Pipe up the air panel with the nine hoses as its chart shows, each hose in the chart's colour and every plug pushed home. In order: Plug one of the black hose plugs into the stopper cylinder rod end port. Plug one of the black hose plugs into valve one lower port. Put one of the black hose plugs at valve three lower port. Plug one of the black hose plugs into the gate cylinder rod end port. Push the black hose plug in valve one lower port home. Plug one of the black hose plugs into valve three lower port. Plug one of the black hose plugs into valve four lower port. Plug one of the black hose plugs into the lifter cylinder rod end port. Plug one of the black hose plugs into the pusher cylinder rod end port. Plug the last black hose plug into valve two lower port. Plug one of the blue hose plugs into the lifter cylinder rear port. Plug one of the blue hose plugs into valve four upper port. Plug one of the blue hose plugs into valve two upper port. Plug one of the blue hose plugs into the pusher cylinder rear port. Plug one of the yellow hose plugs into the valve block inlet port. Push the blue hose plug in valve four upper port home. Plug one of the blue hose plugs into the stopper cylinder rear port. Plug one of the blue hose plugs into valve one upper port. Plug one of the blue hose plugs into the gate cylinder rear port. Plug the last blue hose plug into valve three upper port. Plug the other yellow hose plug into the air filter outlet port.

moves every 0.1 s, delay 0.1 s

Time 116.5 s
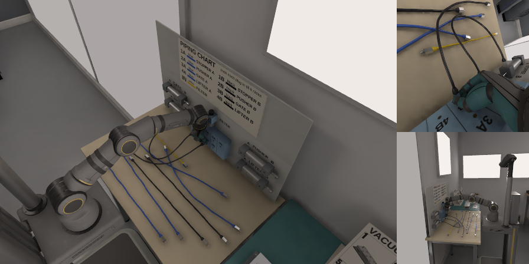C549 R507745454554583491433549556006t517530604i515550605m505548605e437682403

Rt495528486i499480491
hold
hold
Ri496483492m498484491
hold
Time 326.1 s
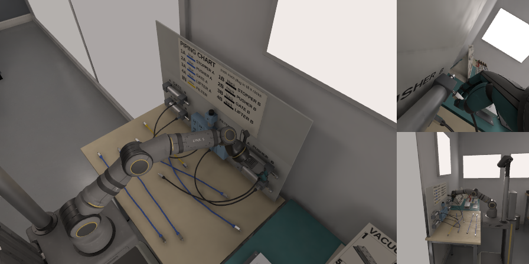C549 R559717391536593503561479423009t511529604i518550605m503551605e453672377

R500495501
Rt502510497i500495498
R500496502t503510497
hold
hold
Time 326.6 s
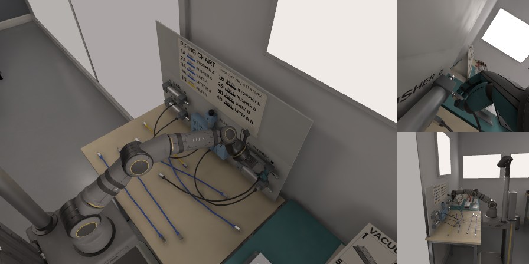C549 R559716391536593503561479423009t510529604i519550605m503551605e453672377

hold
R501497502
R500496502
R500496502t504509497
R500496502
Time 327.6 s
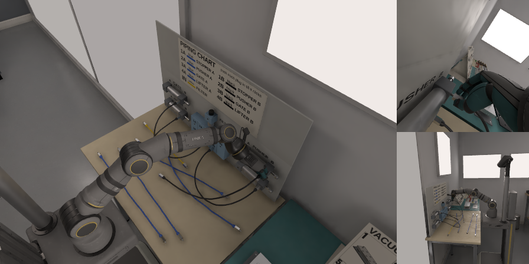C549 R559715391536593503561479424009t512529604i518550606m503551605e453671377

hold
R501500500
hold
hold
hold
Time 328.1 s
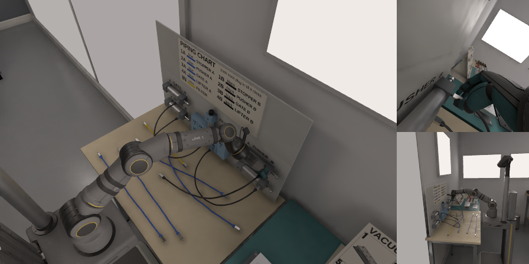C549 R559714392536593503561479424009t512529604i518550606m503551605e453671377

hold
hold
Rt503510497i499495498m501496498
R502501501t503512496i499493497m501495497
R502502501
R503502501t503513496m500494498
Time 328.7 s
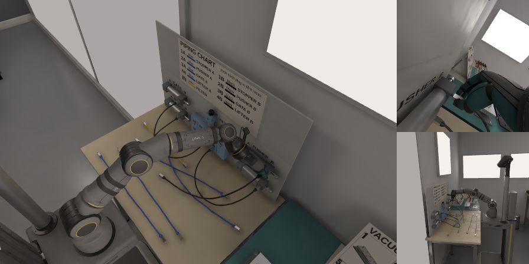C549 R559714392536593503561479424008t513529604i518549605m504551605e453671377

R503502502
hold
R503501502
hold
hold
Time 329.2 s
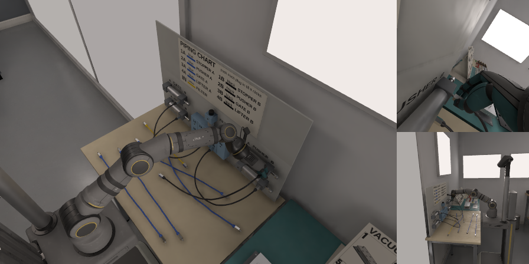C549 R559715392536593503561479423008t512529604i517548605m503551605e453673377

hold
R503502502t505515495i500493498m501494497
Rt505518493i500492497m501493496
R504502502
R504502503m500492496
R505502503
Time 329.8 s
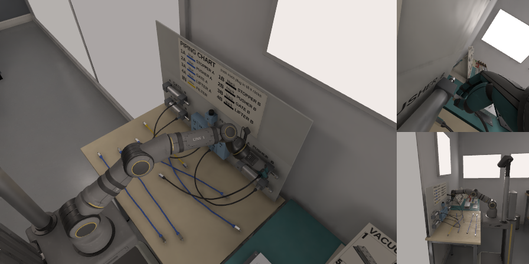C549 R560715392536593503561479423007t512529604i518548604m504551605e454673377

hold
R504502503
hold
hold
Rt507518493i499493498
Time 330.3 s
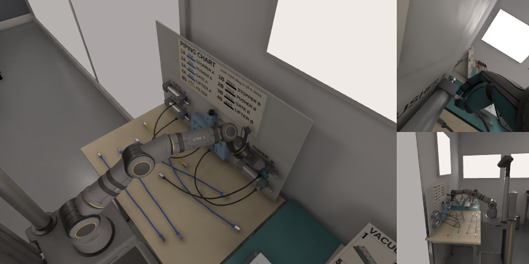C549 R560714392536593503561479423007t511530604i518547604m503551605e454674377

hold
hold
R502502500t504509497i500497499m501496498
R501502499501500501500t499500500i501500500m500499500
R500502498505499502500t500499500i500501500m500501500
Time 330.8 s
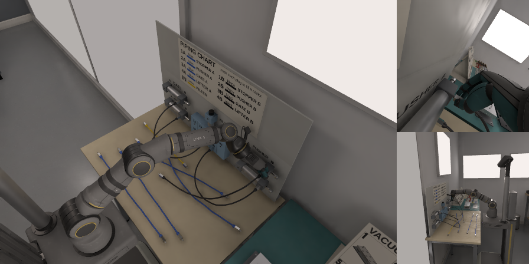C549 R560714392536593503561479423008t511529604i518548605m503551605e454674377

R500503497510498504500t500499500i500502500m500502500
R499503496513497506500t500498500i500502500m500503500
R498503495515497507500t500498500i500503500m500503500
R498503495516497507500t500497500i500503500
R497503496515497507500
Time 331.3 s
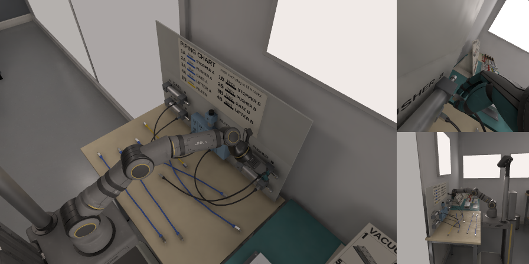C549 R559716391529594520564497423015t511526604i518552605m503555605e454670372

R498501497511498505500
hold
hold
hold
hold
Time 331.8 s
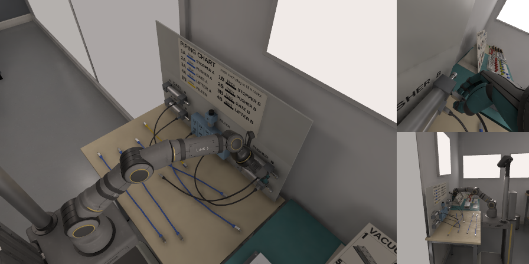C549 R559716391524593529566507425017t511524604i518553605m503555605e455668368

Rt502502500i500499500m501497500
Rt502504500i500496500m501495500
hold
Rt501504500i500501500m500495500
Rt500501501m500495500
Rt501501500i500498500m500499500
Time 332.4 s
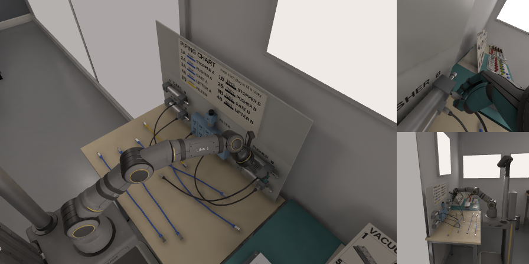C549 R559716391524593529566507425011t512527604i518553605m503550606e455668368

Rt501507497i500493498m500498498
Rt501511496i499491498m500497498
Rt501508497i499494498
R500499500t501509497i499493498
R500498500m500496498
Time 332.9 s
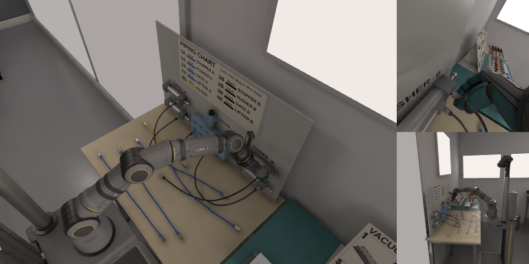C549 R559716391524593529566507425009t513529604i517551605m503550605e455668368

Rt501510497i500492498
R500497499
Ri500492497
Rt501511496
R500499500
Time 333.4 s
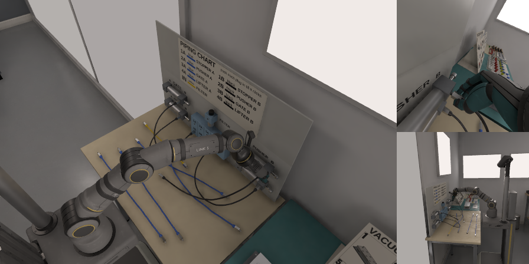C549 R559716391524593529566507425009t513528604i518550605m503549605e455668368

Rt501512496
Ri499491497
hold
Rt501516494i499489496m501495498
Rt503525488i500482492m501491496
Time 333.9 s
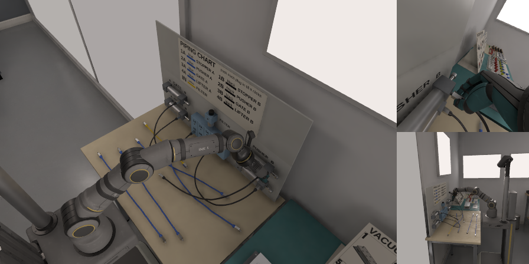C549 R559716391524593529565507425008t512529604i517551605m503549605e455668368

Rt504530485i500479490m501490495
R501499501t504531484i498478490m500489495
R501498503
R502499503
R502499503i500478489
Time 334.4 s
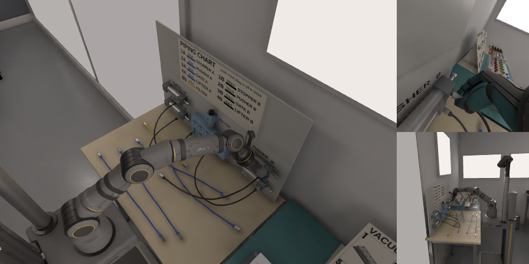C549 R559716391524593529565507425007t511530603i517550605m502549605e455668368

R503499504
hold
R503500505
R503500506
R504500507
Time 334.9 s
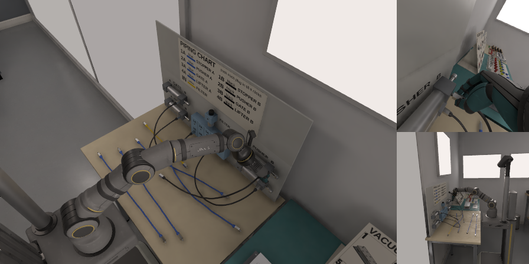C549 R559715391524593529565507424007t510530603i517550605m502549605e456670369

R505500507
R505500507
R504500506
R503500506
hold
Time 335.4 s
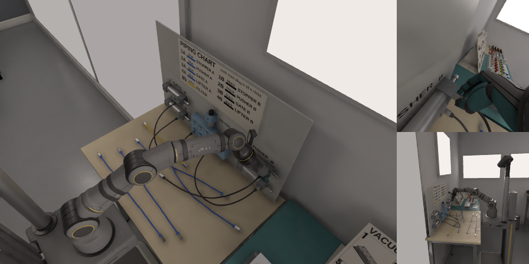C549 R560716392524593529565507424007t510530603i517550605m502549605e457672369

hold
hold
hold
R503499506t508530484m502488494
R504499507
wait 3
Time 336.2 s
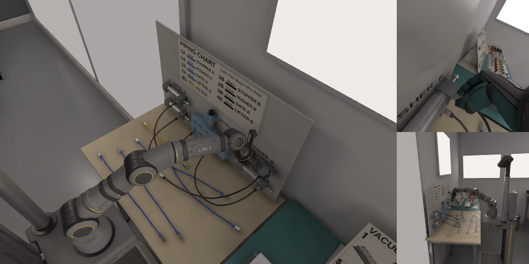C549 R560716392524593528565507424007t510530603i517550605m502550605e457672369

hold
R502499505
R501499504
R500500502
R499499500
R498499499
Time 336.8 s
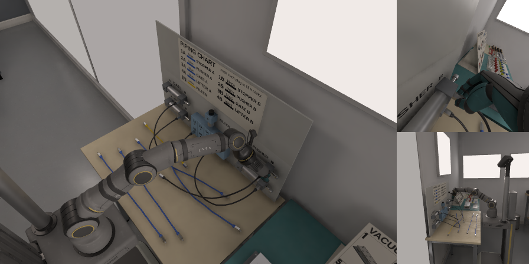C549 R560716392524593529565507424007t510530603i517550605m503549605e457671369

R498499498
R498499498
hold
Rt504530483m501490495
hold
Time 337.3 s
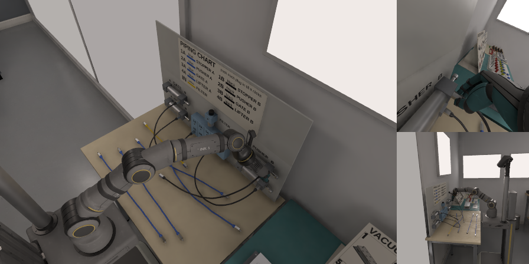C549 R560716392524593529566507425007t512530604i517550605m503549605e456669369

hold
R499499499t502516494i500488496m500495498
R500498500t500500501i500499500m499500500
R499496499t500499500i500501500m500501500
R499494499t500499500i499501500m500501500
R498491498t500499499i500502499m500502499
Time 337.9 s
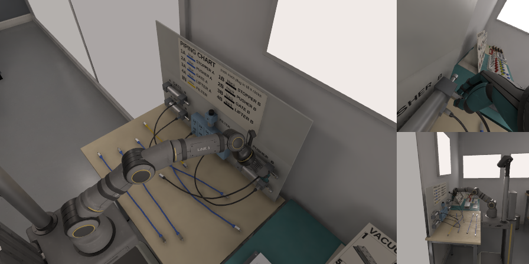C549 R560715392524593529565507425010t512528604i517551606m503550605e456669369

R498490498t500498499i500502499m500502499
R499493498t500496500i500503500m500504500
hold
Rt501497501
Ri501501500
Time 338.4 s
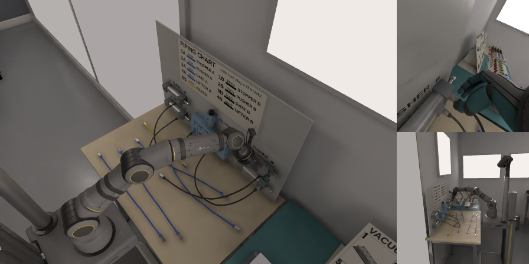C549 R559713391524593529566507425018t512524604i517555605m503555605e455668368

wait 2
R498498498
R495496497
R488492495500499500500
R482490494
R475489495499496500500
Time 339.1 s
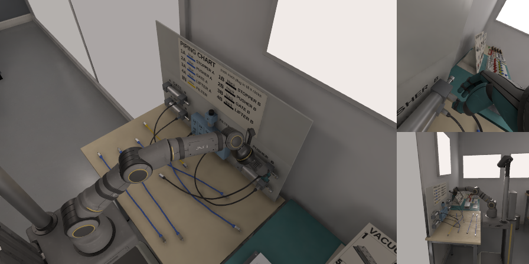C549 R558712390524593529566507425020t512523604i518556605m503555605e454666368

R469490498499493500500
R463494504497487500500
R459498509496483500500
R455501513495480500500
R453503516495478500500
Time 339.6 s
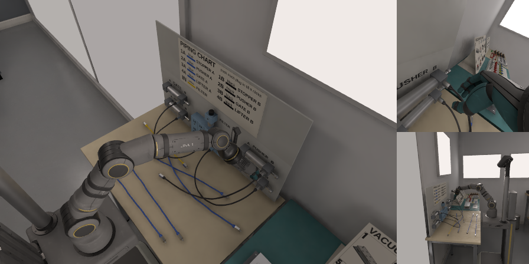C549 R544708391521593529576504435020t512523604i518556605m503555605e439652363

R451504517495478500500
R451504518495478500500
R452504518495478500500
R453505517494478501500
R455507516494477501500
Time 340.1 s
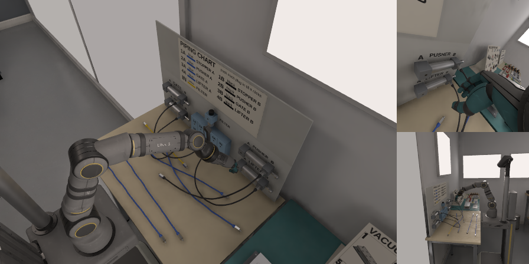C549 R524710397513595528592499461020t512523604i518556605m503555605e425645356

R456510516494477500500
R459513515495477500500
R462515514495477500500
R464516513495478500500
R465517513495478500500
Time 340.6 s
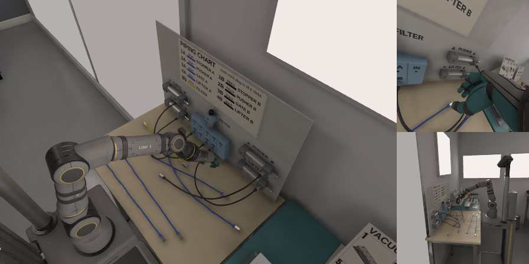C549 R507715403505597523600497492020t512523604i518556605m503555605e416642351

R464517513495478500500
R464517514494478500500
R464517514494477500500
R464518514494477500500
R463517514495477500500
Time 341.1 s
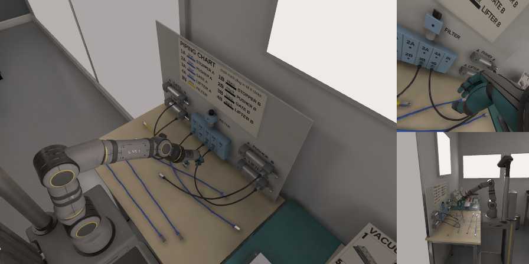C549 R492722408500599516597497523020t512523604i518556605m503555605e412641349

R463517514495477500500
R464518514495478500500
R465519514495478500500
R465523513495478500500
R466527513495477500500
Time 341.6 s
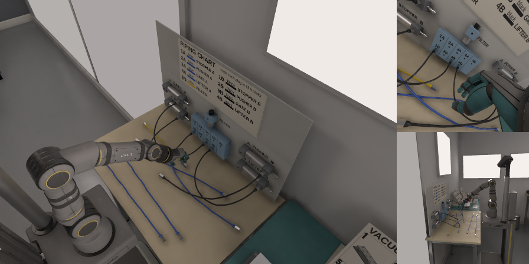C549 R478728413497600509587498549020t512523604i518556605m503555605e410641348

R467533512495477500500
R470537512495478500500
R474539509495481500500
R479538507496485500500
R484534503497489500500
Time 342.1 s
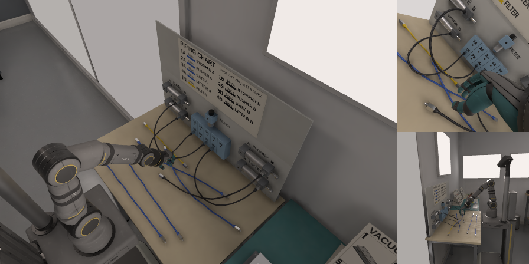C549 R465741418496600500568503573020t512523604i518556605m503555605e413642352

R489529501499493500500
R493520499
R496513500e516504498
hold
hold
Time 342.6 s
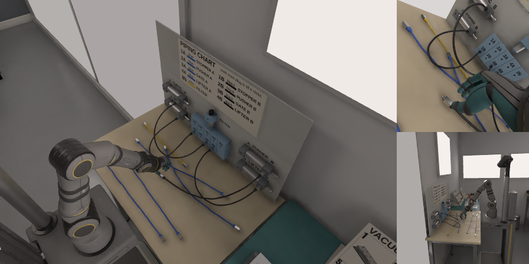C549 R461752418496600498560504580020t512523604i518556605m503555605e421644356

hold
hold
hold
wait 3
R501500499
hold
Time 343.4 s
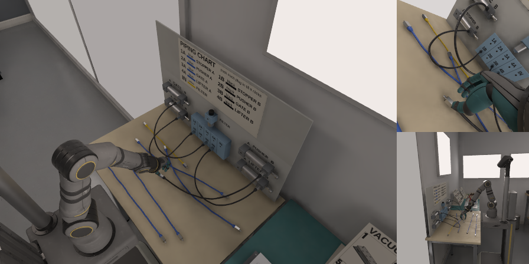C549 R460753418496600498560504580020t512523604i518556605m503555605e422644355

R501501499
hold
hold
hold
R500502500m500501500
R500506500
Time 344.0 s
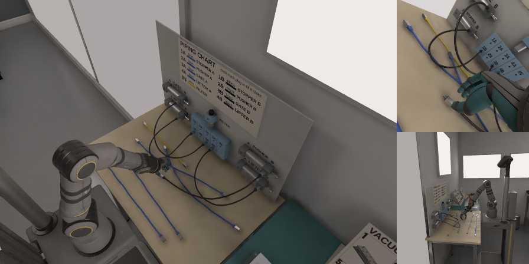C549 R461753418496600498560504580020t512523604i518556605m503555605e422644355

R500511500
R500514500500501500500
R500514500
R500513499
R500512499
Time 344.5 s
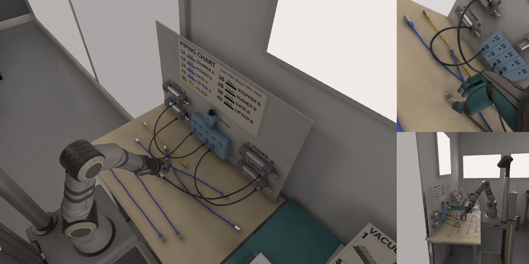C549 R460757418496600498561504579020t512523604i518556605m503556605e426645357

R500511499
R500509500
R501506500
hold
Ri500501500
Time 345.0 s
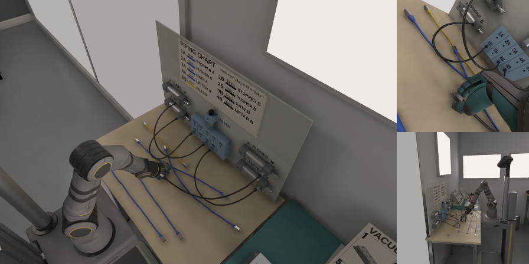C549 R460761418496600498561504579020t512523604i518555605m503556605e431647358

hold
Rt500503500i500498500m500498500
Rt500505500i500496500m500496500
Rm500496500
Rt500505500i500496500m500495500
Rt500499500i500495500m500495500
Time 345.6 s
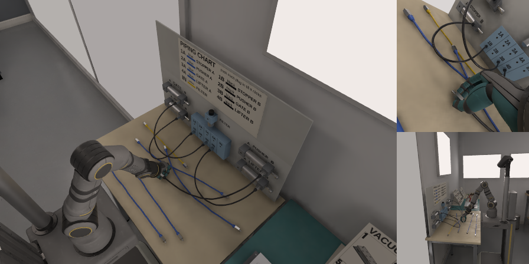C549 R460761418497600498561504579014t512526605i518553605m503553605e431647358

Rt500499500i500495500m500501500
Rt501506498i499497499m500499499
Rt501513496i499496498m500499499
Rt501516495i499493496m501496498
Rt501513496i500492497m501495498
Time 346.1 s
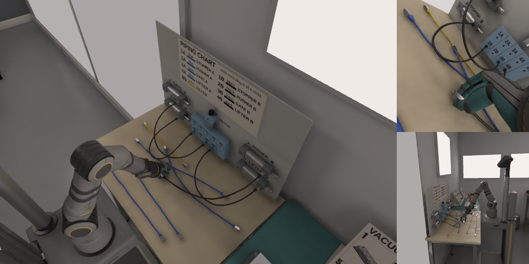C549 R460761418496600498561504579010t513528604i518551605m503551605e431647358

Rt501511497
hold
R500501500
hold
hold
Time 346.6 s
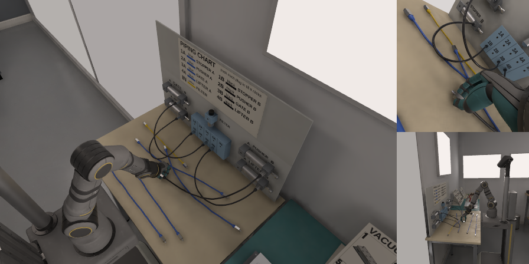C549 R460761418496600498561504579009t513528604i518550605m504551605e431647358

R500500500
R500499500
R500498500
R500497500
R501495500
R501495500
